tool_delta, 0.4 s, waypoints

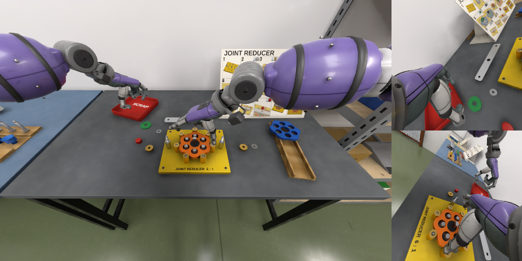R 9 321 290, 2 100 -1, -93 2 36, 96, tips 15 -5 124, 27 143 98, 4 127 120, -10 35 63. L -238 297 449, 0 100 0, -51 0 -86, 35, tips 15 -12 111, 15 -82 112, 6 -43 74, -10 -41 66. Base. Head 0 45. Camera 414, 0 71 71, 100 0 0

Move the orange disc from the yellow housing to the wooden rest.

R499500504499500500500t500497500i500501498m500504498r500500501 L500500500500500500501t500501501m500500500r500500499 B500500500 E501500
